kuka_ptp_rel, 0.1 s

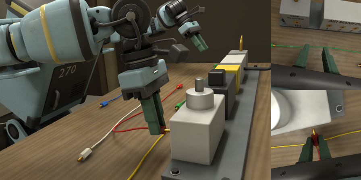R joints 126 52 -88 81 87 -88 30, 618 -370 58, 17 0 -99, 0 -100 0, 14. L joints 117 64 -71 118 71 -80 46, 559 296 117, 57 -8 -82, -14 -99 0, 31. Torso joints 357. Base. Camera 804 -784 263, -46 84 -27, 89 45 -9

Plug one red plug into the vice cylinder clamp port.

R: PTP_REL {A1 -0.01, A2 -0.33, A3 0.06, A4 -0.68, A5 -0.01, A6 -0.03, A7 -0.35}
R: GRIP(0.0)
